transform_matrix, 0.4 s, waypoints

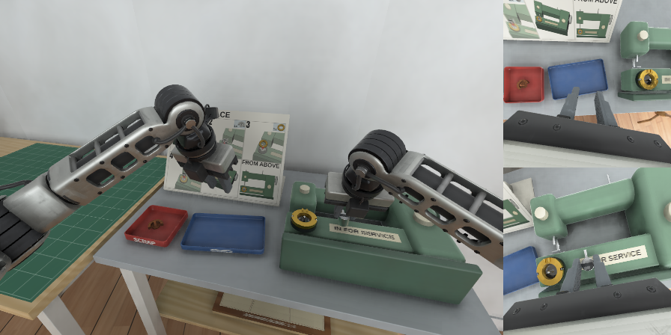R 563 -113 149, 43 -2 -90, -5 -100 0, 23. L 540 166 205, 40 -11 -91, -27 -96 0, 30. Camera 129 17 497, 85 16 -50, 18 -98 0
right matrix: 0.899 -0.049 0.435 0.563 -0.043 -0.999 -0.023 -0.113 0.436 0.002 -0.900 0.149; gripper: 0.023
left matrix: 0.874 -0.272 0.402 0.540 -0.248 -0.962 -0.113 0.166 0.418 -0.001 -0.909 0.205; gripper: 0.030

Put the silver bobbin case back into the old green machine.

right matrix: 0.900 -0.048 0.433 0.565 -0.038 -0.999 -0.030 -0.045 0.434 0.010 -0.901 0.167; gripper: 0.000
